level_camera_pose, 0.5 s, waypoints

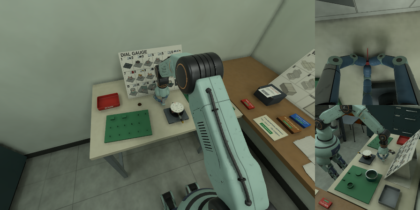R 29 649 572, 0 100 0, 94 0 -33, 9, tips 0 -12 132, 11 6 133, -11 6 133. Base. Head -17 50. Camera 649, 0 77 64, 100 0 0
R507662393500600500594500467009t500500500i500500500m500500500 B500500500 E500500

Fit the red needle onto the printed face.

R507662393500600500594500467000t500504498i494496496m506497496
